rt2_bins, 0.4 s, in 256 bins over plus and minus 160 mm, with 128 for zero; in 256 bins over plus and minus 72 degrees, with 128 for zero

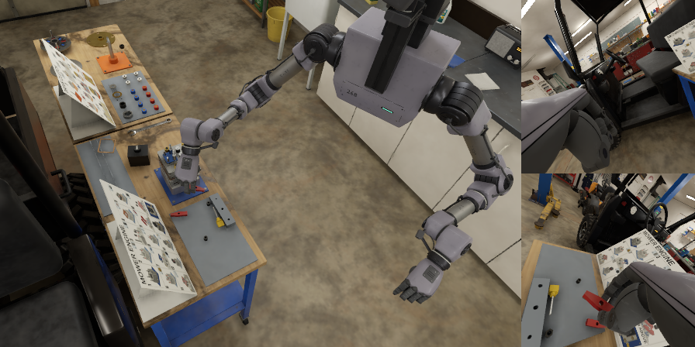R 488 -406 166, 1 -1 -100, 88 47 0, 13, tips 15 32 124, 22 60 126, 5 60 125, -12 42 56, -28 39 51. L 435 359 236, 32 -14 -94, -94 9 -34, 0, tips 21 -44 80, 20 -47 125, 5 -44 74, -11 -40 66, -27 -37 60. Base. Camera 1035 166 1256, -55 -30 -78, -57 81 9

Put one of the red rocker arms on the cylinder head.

0 121 109 162 128 127 153 255 128 128 128 128 128 128 128 128 128 128 128 128 128 128 128 128 128 128 128 128 128 255 128 128 128 128 128 128 128 128 128 128 128 128 128 128 128 128 128 128
